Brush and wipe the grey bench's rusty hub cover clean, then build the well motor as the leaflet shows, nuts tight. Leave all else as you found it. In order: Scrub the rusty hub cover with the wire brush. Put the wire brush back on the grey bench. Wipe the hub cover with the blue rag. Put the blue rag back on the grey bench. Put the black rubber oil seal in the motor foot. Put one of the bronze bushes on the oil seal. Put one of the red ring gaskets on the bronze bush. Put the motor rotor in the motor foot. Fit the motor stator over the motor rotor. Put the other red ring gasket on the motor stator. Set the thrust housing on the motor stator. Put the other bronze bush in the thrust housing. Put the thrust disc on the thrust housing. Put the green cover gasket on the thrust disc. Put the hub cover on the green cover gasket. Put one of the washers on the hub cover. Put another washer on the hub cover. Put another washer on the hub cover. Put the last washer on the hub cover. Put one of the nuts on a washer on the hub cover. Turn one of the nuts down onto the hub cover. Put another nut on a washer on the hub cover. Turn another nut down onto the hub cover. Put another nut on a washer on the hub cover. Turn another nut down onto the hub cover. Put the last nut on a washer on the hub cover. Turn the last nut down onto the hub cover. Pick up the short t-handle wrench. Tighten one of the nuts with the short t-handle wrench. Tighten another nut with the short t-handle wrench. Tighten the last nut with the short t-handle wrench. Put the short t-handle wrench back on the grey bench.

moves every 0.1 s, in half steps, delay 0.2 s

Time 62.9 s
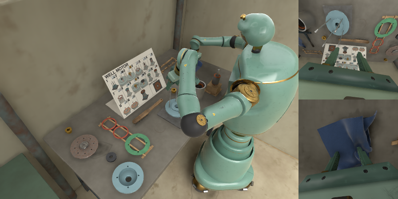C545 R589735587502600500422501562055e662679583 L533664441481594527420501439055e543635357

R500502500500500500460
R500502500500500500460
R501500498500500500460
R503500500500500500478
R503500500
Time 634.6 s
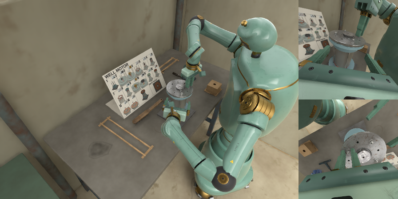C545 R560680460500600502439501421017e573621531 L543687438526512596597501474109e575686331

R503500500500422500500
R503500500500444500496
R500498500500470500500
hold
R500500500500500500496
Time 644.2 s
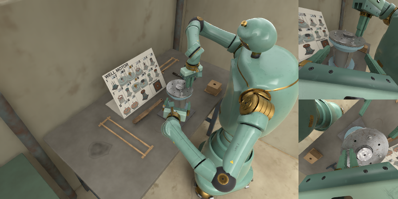C545 R559680459501600501405501470009e572625532 L542688438526512596597501474109e575686331

R503500502500602500500
R503500502500602500500
R503500502501602498500
R503500502501602498500
R503500502501602498500e494524498
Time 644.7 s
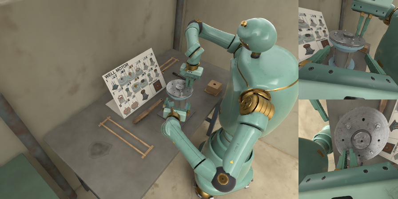C545 R558680459501600500419501558009e571629532 L543688438526512596597501474109e575686331

R503500502502602501500e494526498
R503500502502602501500
R504500501500602500500
R504500501500602500500
R504500501501602498500
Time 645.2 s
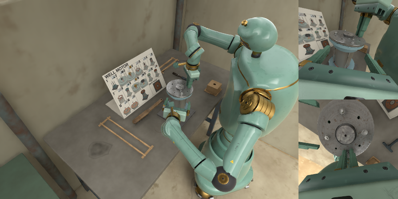C545 R557680460501600499497501600009e570635532 L543688438526512596597501474109e575686331

R504500501501602498500
R504500501500602500500
R504500501500602500500e494532495
R503500500498602499500
R503500500498602499500
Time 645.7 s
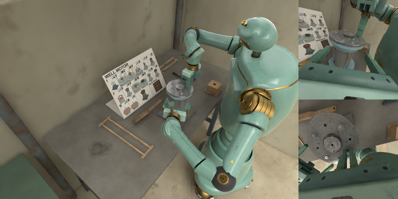C545 R558680462499600499578501563009e569641531 L543688438526512596597501474109e575686331

R503500500500602500500
R503500500501594498500
R503500500500584500500
R503500500500568500500
R503500500498552499500
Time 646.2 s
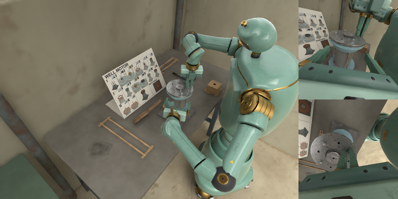C545 R559680462499600500598501479009e568647529 L543687438526512596597501474109e575686331

R503500500498534499500
hold
R503500500500504500500
hold
hold
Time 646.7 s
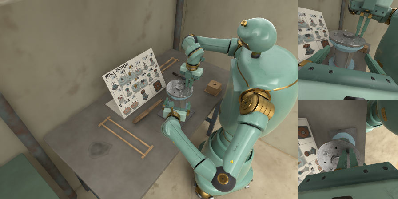C545 R560680462499600500585501447009e567649529 L543688438526512596597501474109e575686331

R503500500500498500508
hold
hold
hold
R502498501500490500500
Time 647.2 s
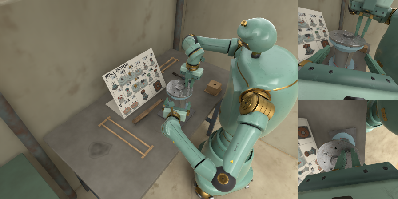C545 R560680462499600500585501448017e567649529 L543687438526512596597501474109e575686331

R502498501500472500500
R500498500500448500500
R500498500500422500500
R500498500500404500500e504480505
R500498500500392500500
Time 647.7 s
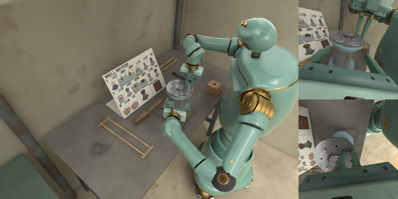C545 R559680462499600500598501480017e568646529 L543688438526512596597501474109e575686331

R500498500500386500500
R502500501500386500500
R502500501500384500500
R502498501500384500500
R500498500498384499500
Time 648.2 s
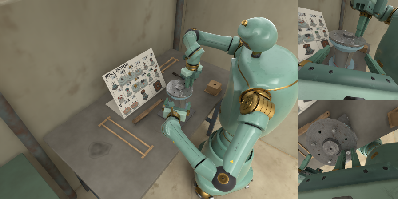C545 R558680462500600499569501573017e569639531 L543688438526512596597501474109e575686331

R500498500498384499500e505480504
R500500500500384500500e503482502
R500498500500384500500
R503498500500386500500
R503498500500386500500
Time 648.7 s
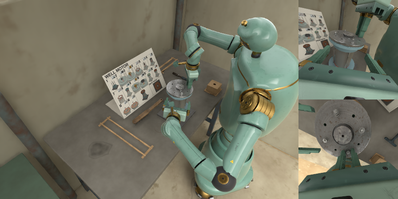C545 R558680460502600500471501596017e570632532 L543688438526512596597501474109e575686331

R502500501500384500500
R500498500498384499500
R500498500498384499500
R500498500498384499500
R502498501500384500500
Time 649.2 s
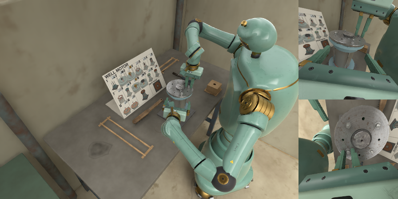C545 R559680459502600501403501524017e572626532 L543688438526512596597501474109e575686331

R503500500500384500500
R501500498500382500500e503490500
R501500498498384499500e503492500
R500500500498390499500e503494500
R502498501500396500500
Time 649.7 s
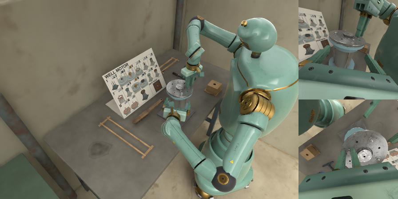C545 R560680460500600502431501427017e573622531 L543687438526512596597501474109e575686331

R502498501500412500500
R500498500500432500500
R503500500500456500496
R501500498500480500500
R500498500500496500496
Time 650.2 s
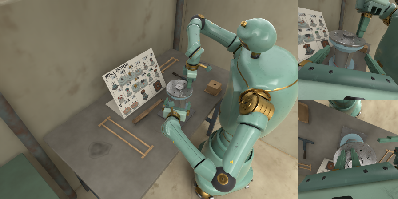C545 R561680461499600501495501400013e574620531 L543687438526512596597501474109e574686331

hold
R500498500500502500497
hold
R500498500500508500500
R500498500500522500500
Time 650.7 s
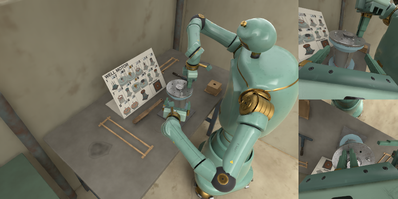C545 R561680461500600501497501400009e574620531 L543687438526512596597501474109e574686331

R500498500500540500500
R502498501500560500500
R502498501502576501500
R502498501502590501500
R502498501500598500500
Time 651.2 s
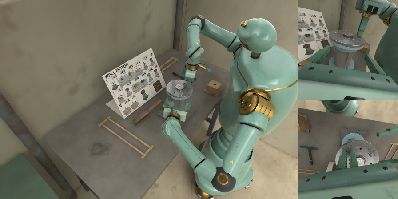C545 R560680460500600501457501410009e573621531 L543688438526512596597501474109e574686331

R500498503500602500500
R500498503500604500500
R500498503502602501500e494518501
R502498504502602501500
R503498502500602500500
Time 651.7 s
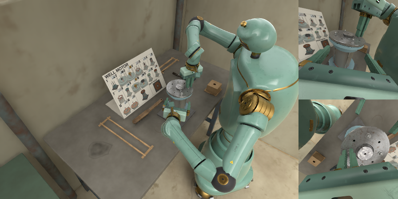C545 R559680459501600501402501479009e572624532 L543687438526512596597501474109e574686331

R503498502500602500500
R503498502500602500500
R503498502501602498500
R505498504501602498500
R505498504503604500500
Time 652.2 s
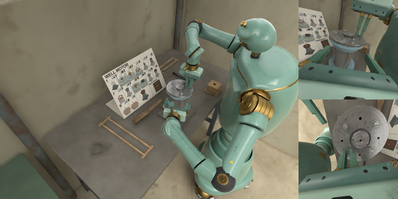C545 R558680459501600500424501565009e571629532 L543688438526512596597501474109e574686331

R505498504502602501500e494524498
R504498501500600500500
R504498501500602500500
R504498501501602498500
R504498501501602498500
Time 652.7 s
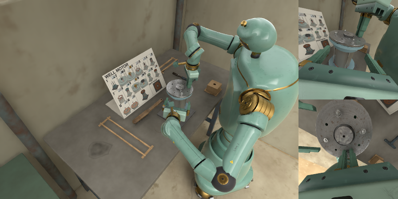C545 R557680461500600499506501600009e570634532 L543688438526512596597501474109e575686331

R504498501500602500500
R504498501500602500500
R504498501498602499500
R504498501498602499500e495532494
R503498500500602500500e496534492
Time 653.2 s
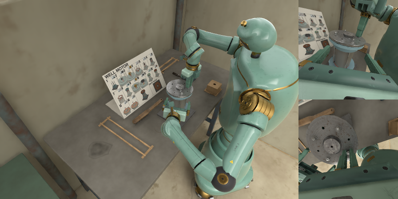C545 R558680462500600499584501555009e569640531 L543688438526512596597501474109e575686331

R503498500500600500500
R503498500500596500500
R503498500498586499500
R503498500498570499500
R503498500500550500500
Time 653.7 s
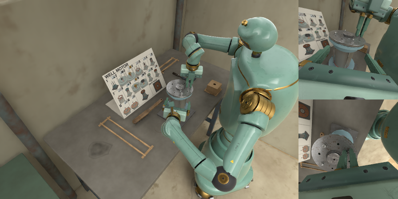C545 R559680462499600500596501471009e568647529 L543688438526512596597501474109e575686331

R503498500500532500500
hold
hold
R501498498500500500500
hold
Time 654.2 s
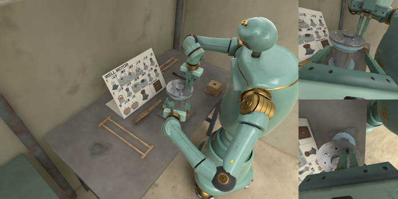C545 R560680462499600500585501447009e568649529 L543688438526512596597501474109e575686331

hold
R501498498500500500508
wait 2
R502500501
R502500501500488500500
R502500501500470500500
R500498500500448500500
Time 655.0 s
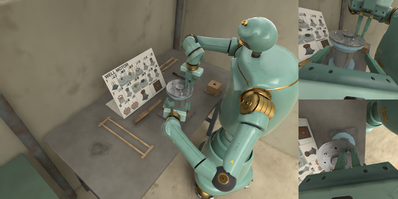C545 R560680462499600500585501448017e568649529 L543688438526512596597501474109e575686331

R500498500500424500500
R500498500500404500500
R502498501500392500500
R502498501500386500500
R500500500500386500500e504476505
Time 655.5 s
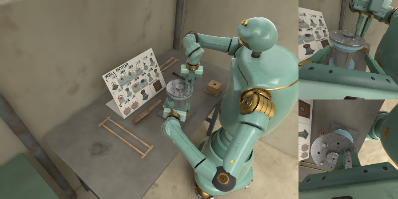C545 R559680462499600499600501509017e568643530 L543688438526512596597501474109e575686331

R501500498500386500500e502478504
R501498498500384500500e503476502
R502498501500384500500
R502498501498384499500
R502500501498384499500
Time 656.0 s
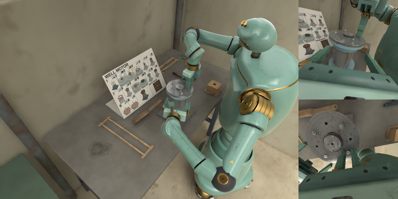C545 R557680461500600499543501590017e569636531 L542687438526512596597501474109e575686331

R500498500500384500500
R500498500500384500500
R501498498500384500500
R500498500498386499500
R502500501498384499500
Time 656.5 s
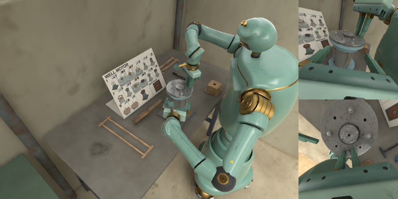C545 R558680460502600500443501582017e571629532 L543688438526512596597501474109e575686331

R502498501499384502500e504488501
R502498501499384502500
R500498500500384500500
R500500500500384500500
R501500498500384500500
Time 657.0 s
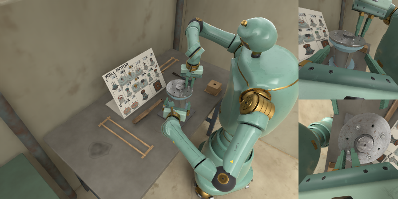C545 R559680459501600501400501492017e572624532 L543687438526512596597501474109e575686331

R503498500500384500500
R503498500501388498500
R500498500501396498500
R500498500498412499500
R500500500500432500500
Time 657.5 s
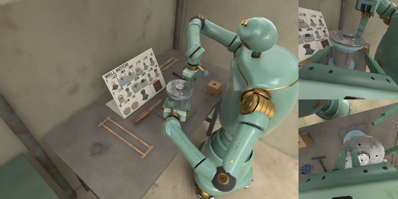C545 R561680460500600502455501411017e574620531 L543688438526512596597501474109e575686331

R502500501500456500496
hold
R501498498500496500496
hold
R500498500500500500497
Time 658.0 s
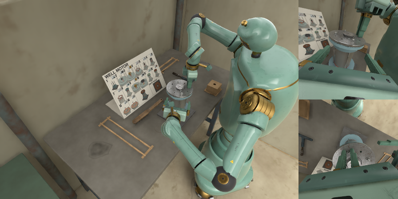C545 R561680461499600501497501400010e574619531 L543688438526512596597501474109e575686331

hold
R500498500500508500500
R502498501500524500500
R502498501499542502500
R502498501500560500500
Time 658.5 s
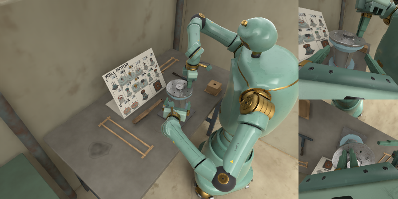C545 R561680461500600501493501400009e574619531 L543687438526512596597501474109e575686331

R502498501500576500500e496512502
R502498501500590500500e495516504
R502498501500598500500e495516504
R500498503502602501500
R500498503502602501500
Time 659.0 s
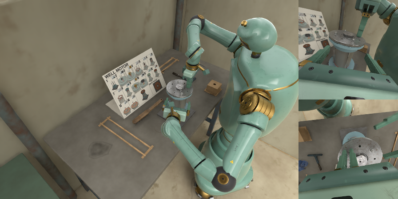C545 R560680459500600501434501425009e573622532 L543687438526512596597501474109e575686331

R500498503500602500500
R503498502500602500500
R503498502500602500500
R503498502500602500500
R503498502501602498500
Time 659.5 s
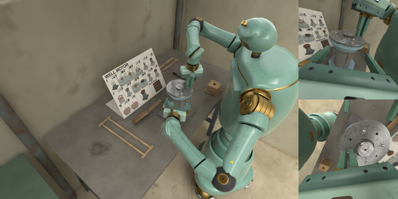C545 R559680459501600501400501507009e572626532 L543688438526512596597501474109e575686331

R503498502501602498500e494520501
R503498502501602498500e494522501
R503498502502602501500e494522501
R503498502502602501500
R504500501501602498500
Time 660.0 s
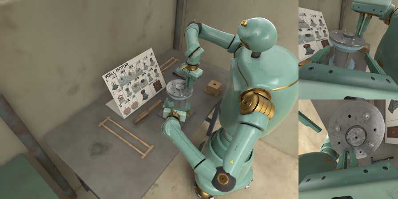C545 R557680460502600499445501584009e571631532 L542687438526512596597501474109e575686331

R504500501501602498500
R504500501500602500500
R504500501500602500500
R504500501500602500500
R504500501500600500500
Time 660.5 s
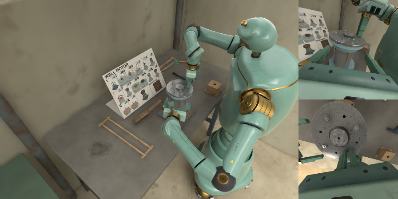C545 R557680461500600499534501594009e569636532 L543688438526512596597501474109e575686331

R504500501500602500500
R504500501498602499500
R504500498498602499500e495534494
R504500498498602499500e494534491
R504500498501596498500e496530492
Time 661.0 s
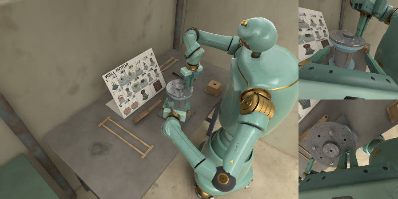C545 R558680462499600499595501530009e568642531 L543688438526512596597501474109e575686331

R503500500501586498500
R503500500498568499500
R503500500498552499500
R503500500500532500500
R503500500500514500500
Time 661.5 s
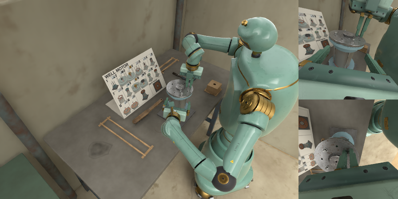C545 R560680462499600500590501456009e568648529 L543688438526512596597501474109e575686331

hold
hold
R503500500500500500508
hold
hold
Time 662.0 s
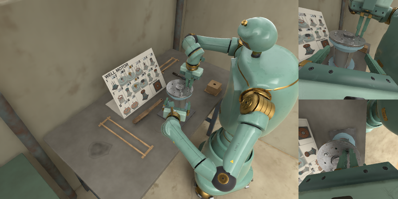C545 R560680462499600500585501447009e568648529 L543688438526512596597501474109e575686331

hold
R500498500500496500500
R500498500500480500500
R500498500500460500500
R502500501500434500500
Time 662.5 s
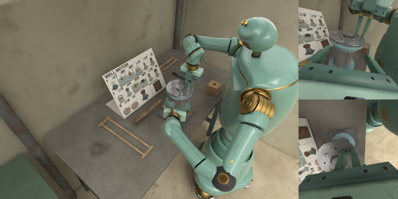C545 R560680462499600500588501452017e568648529 L543688438526512596597501474109e575686331

R500498500500412500500
R501498498500398500500
R501498498500390500500
R502498501498384499500e502476507
R502498501498384499500
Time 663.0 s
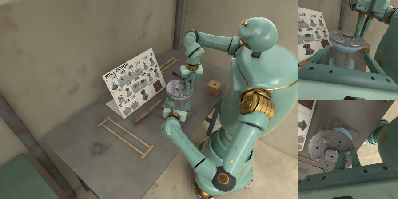C545 R559680462499600499596501528017e568641530 L543688438526512596597501474109e575686331

R500498500500384500500
R500496500500384500500
R503498500500384500500
R502500501498384499500
R500500500498384499500
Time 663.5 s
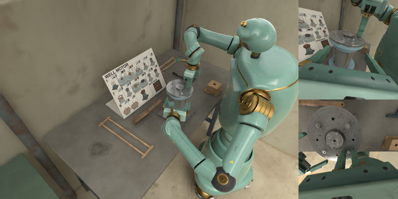C545 R558680461501600500523500597017e570634531 L543687438526512596597501474109e574686331

R500498500499384502500
R500498500499384502500
R500498500500384500500
R500500500500386500500e504488501
R503500500498384499500
